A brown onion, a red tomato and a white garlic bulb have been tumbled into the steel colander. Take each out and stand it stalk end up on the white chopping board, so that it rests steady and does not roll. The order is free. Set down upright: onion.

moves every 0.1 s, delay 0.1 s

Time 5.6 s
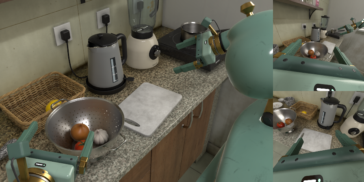C537 R532613454418549528517474595110e646565428 L459600353509507599599513490110e471661271

hold
L500498500e500497496
L501496499e499491488
Re502504506 L502493499e499486483
R500501499e502506509 L502489499e500481482
Re502507511 L501485499e501478483
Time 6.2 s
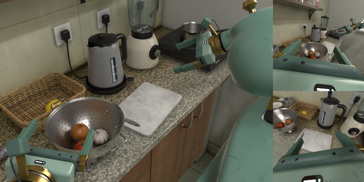C537 R532613454418549528517474595110e646566430 L459597353509507599599513490110e470657267

Re503507511 L500484499e501476484
Re503508510 L500482500e501474485
Re503508509 L500480500e501472486
Re502507508 L501480500e502471487
R501500499e502507507 L500479499e502471487
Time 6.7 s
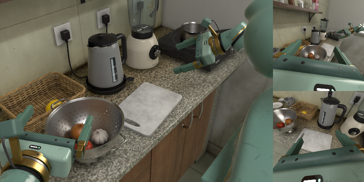C537 R532613454418549528517474595110e648570435 L459587353509507599599513490110e470643258

Re502508505 L500480499e502471488
Re502509503 L500482500e501473489
Re502508502 L500483500e501475490
Re501507501 L500485500e500477490
R500499499e501506500 L500487500e500480491
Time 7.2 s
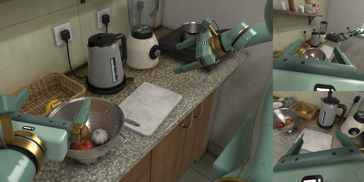C537 R532613454418549528517474595110e649574438 L459577352509507599599513490110e471628252

Re501504499 L500490500e500483492
R501498500e501502499 L500494500e500486492
L500498500e499491493
R500498500 Le499496496
hold
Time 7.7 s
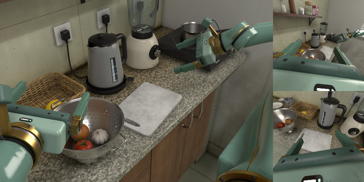C537 R532613454418549528517474595110e649576438 L459574353509507599599513490110e471619248

hold
hold
R494499495500500499472
R487500490499501499500
R478501485498502498500
R470501480497503496500
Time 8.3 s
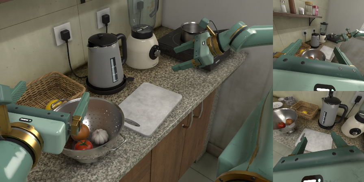C537 R530613452418550528518475595082e647587438 L459574353509507599599513490110e470619247

R462500474496504494500
R457501470496505492500
R456501470495506491500e414527504
R456501470494507490500e414514498
R457502470494508490500e418503493
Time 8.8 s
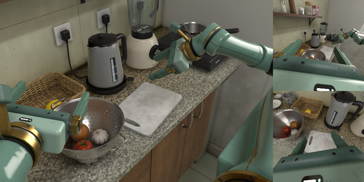C537 R509614439427562530524481595082e610613442 L459574353509507599599513490110e470619247

R457502469494508490500e423494489
R458503469494508489500e429489484
R458504470494508489500e435485479
R458505470493508490500e441484475
R458507471493508491500e447484471
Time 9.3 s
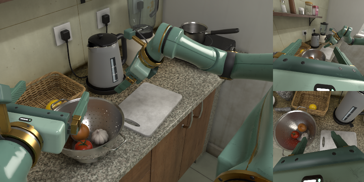C537 R485617422446578531535487593082e570610435 L459574353509507599599513490110e470619247

R458510472494508491500e451485466
R458514473494508491500
R462521477494507493500
R467527482495505495500
R476531491496504496500 L501499500
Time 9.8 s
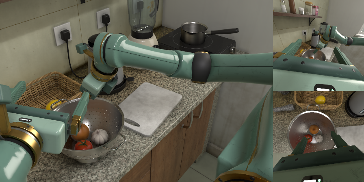C537 R462624408465590528546491588082e544601416 L458574353509507599599513490110e470619247

R485532498497503497500
R492526501
R497518502
R500509503
R500503502
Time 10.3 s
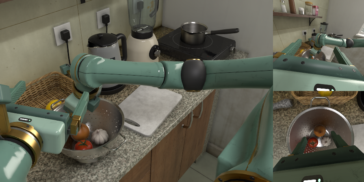C537 R454638405472592526550491586082e538602407 L459574353509507599599513490110e470619247

hold
hold
R500507502
R499516504499501500500
R497527506499502500500
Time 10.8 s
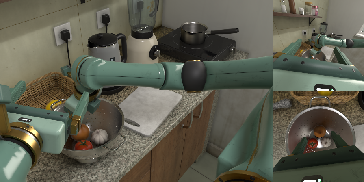C537 R454640406471592525550492587082e539603408 L459574353509507599599513490110e470619247

R496534506500502500500
R496534506
R496530505
R497522504
R499514503500500501500
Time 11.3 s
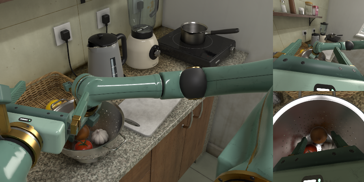C537 R452656409472593526552492585082e539606404 L459574353509507599599513490110e470619247

R500507502
hold
hold
R500500499500500500496
hold
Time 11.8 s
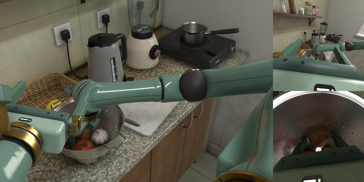C537 R451660410472592526552492585082e539607403 L459574353509507599599513490110e470619247

R500499500500500500496
hold
R501499500500500500496
hold
R501500500500500500496
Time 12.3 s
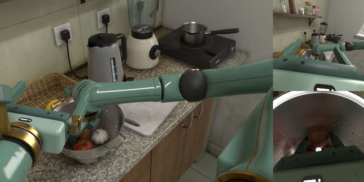C537 R451660410472592526552492585070e539607403 L459574353509507599599513490110e470619247

hold
R500499500500500500496
hold
R500499500500500500496
hold
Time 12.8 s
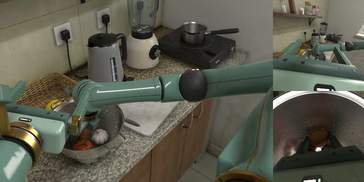C537 R451660410472592526552492585062e539607403 L459574353509507599599513490110e470619247

R501499499
R501493498
R503485498
R505474498
R508466498499500500500
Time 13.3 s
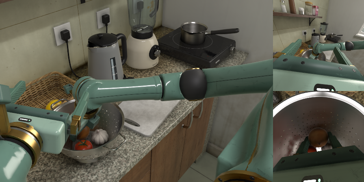C537 R452656410472592526552492585061e539607404 L458574353509507599599513490110e470619247

R514460500498499499500
R520456505
R528460513499499498500
R534467520498499498500
R537476526497499498500
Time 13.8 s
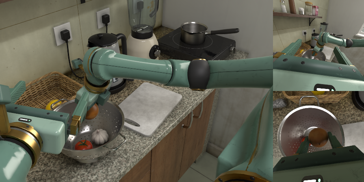C537 R462635413472593523550494586061e544605414 L459574353509507599599513490110e470619247

R540482530497499498500
R541486532498498497500
R540490531498498497500
R536499527498499498500
R531510523498499498500
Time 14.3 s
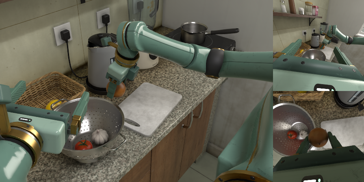C537 R483627428473595518548496588061e560606431 L459574353509507599599513490110e470619247

R524524519497499498500
R518535514
R513544509499499499500
R508546504499499499500
R504542502
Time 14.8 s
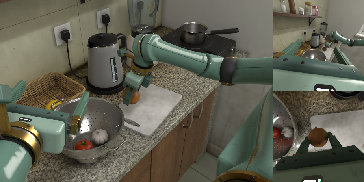C537 R494645436476596514546498589061e574615434 L459574353509507599599513490110e470619247

R502535501e508519489
R501525500
R501515499
R501507499
hold
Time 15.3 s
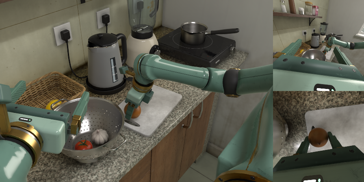C537 R495659436476596514546498589061e578623430 L459574353509507599599513490110e470619247

R500499499
hold
hold
R500499500
R501501501499500500500
R501504503
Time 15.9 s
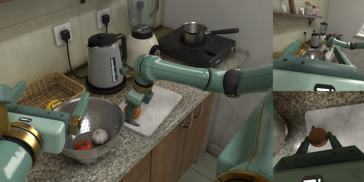C537 R495660436476596514546498589061e578624430 L459574353509507599599513490110e470619247

R502506504499500500500
R503506504499500501500
R502505503
R501503501
R501502500
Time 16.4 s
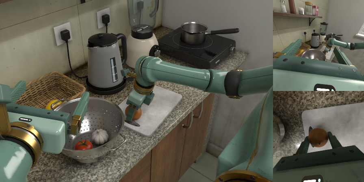C537 R496663438476596512546500589061e580624430 L459574353509507599599513490110e470619247

hold
hold
hold
R500501500499500499518
hold
hold
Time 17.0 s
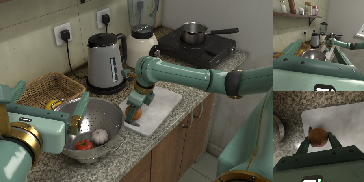C537 R496663438476596512546500589072e580625430 L459574353509507599599513490110e470619247

hold
R501496500
R502490499
R502481498
R503473498
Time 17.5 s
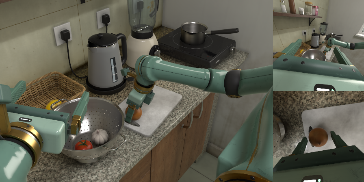C537 R496661438476596512546501589079e580624430 L459574353509507599599513490110e470619247

R503465497500503500496
R502459494500508499500
R499456491499512499500
R496459488499515499500
R492465484499517499500e476474504
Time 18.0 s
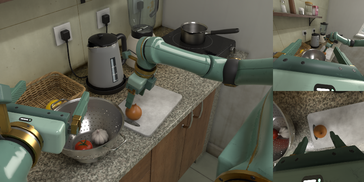C537 R496642436477596514555501584075e576615435 L459574353509507599599513490110e470619247

R487473481499517499500
R484481479499517498503
R482488479499516498500
R483494480499514499496
R486497483499512500500
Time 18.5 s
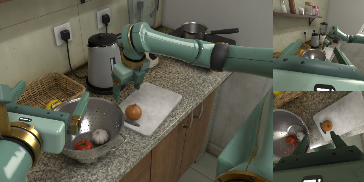C537 R489630426484597518578501563078e562601435 L459574353509507599599513490110e470619247

R490499488499509500500
R493500492499506500500
R496500495500504500500
hold
hold
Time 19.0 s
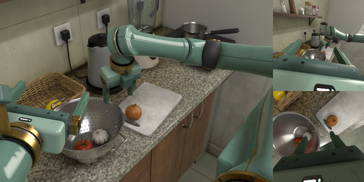C537 R484629420488597519587501549075e555598431 L459574353509507599599513490110e470619247

R501499500
hold
L500501500
R500498500e499504501 L500505500e499498493
Re498505503 L500510500e497498489
Re497503506 L500514500500500499500e497503490
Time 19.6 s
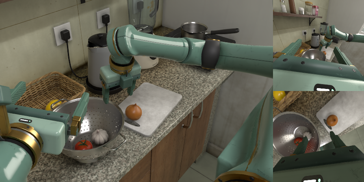C537 R484629420488597519587501549075e555598431 L458575353509507599599513490110e470619246

Re497502508 L500515500e497507493
R501499500e497502508 L501516500e497509494
Re497502508 L501516500e498509494
R500500500e497502506 L501514500e498507495
Re498502504 L501510499e498504495
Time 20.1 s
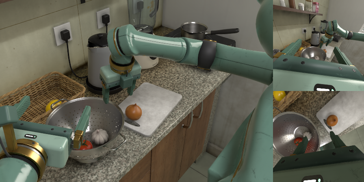C537 R484629420487597519587501549075e553600435 L458584353509507599599513490110e469622242

R501500500 L501505499e499500496
L501501499e500498497
hold
hold
hold
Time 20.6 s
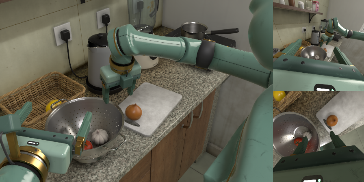C537 R484629420488597520587501549075e552600436 L459586353509507599599513491110e468623240

hold
R498500496500502501500
R495500492500505501500
R491500489500508501500
R488501486500510500500
